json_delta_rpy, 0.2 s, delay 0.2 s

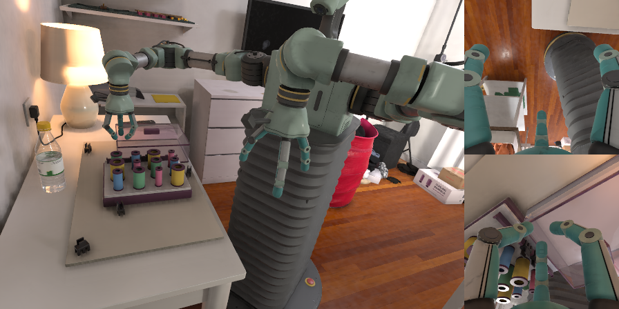R 395 -512 123, 0 0 -100, -100 8 0, 27, tips 0 -22 146, 18 11 146, -19 11 146. L 443 93 268, 0 0 -100, 0 -100 0, 142, tips 0 82 147, 71 -41 147, -71 -41 147. Base. Camera 950 280 553, -77 -46 -45, -56 81 14

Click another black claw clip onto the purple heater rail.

{"right": {"position": {"x": 7.8, "y": -27.2, "z": -4.6}, "rotation": {"roll": 0.2, "pitch": 0.2, "yaw": -7.6}}}
